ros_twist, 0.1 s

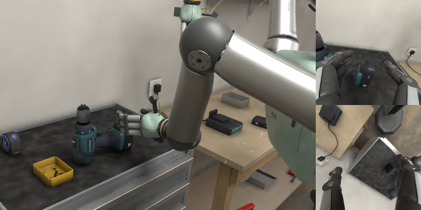R 346 -426 342, 0 0 -100, 0 100 0, 126, tips 0 -75 145, 23 74 147, 0 74 147, -23 74 147. L 517 -213 145, 64 -75 -13, -75 -65 9, 76, tips 0 47 145, 23 -46 146, 0 -46 147, -23 -46 147. Camera 501 738 559, -6 -93 -36, -100 3 9

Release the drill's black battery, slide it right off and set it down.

right_twist: {linear: {x: -0.002, y: 0.001, z: -0.018}, angular: {x: 0.00, y: 0.00, z: 0.00}}
right_gripper: {position: 0.126}
right_thumb: {thumb_x: 0.000, thumb_y: 0.000, thumb_z: 0.000}
right_index: {index_x: 0.000, index_y: 0.000, index_z: 0.000}
right_middle: {middle_x: 0.000, middle_y: 0.000, middle_z: 0.000}
right_ring: {ring_x: 0.000, ring_y: 0.000, ring_z: 0.000}
left_twist: {linear: {x: 0.009, y: -0.006, z: -0.027}, angular: {x: 0.00, y: 0.00, z: 0.00}}
left_gripper: {position: 0.076}
left_thumb: {thumb_x: 0.000, thumb_y: 0.000, thumb_z: 0.000}
left_index: {index_x: 0.000, index_y: 0.000, index_z: 0.000}
left_middle: {middle_x: 0.000, middle_y: 0.000, middle_z: 0.000}
left_ring: {ring_x: 0.000, ring_y: 0.000, ring_z: 0.000}
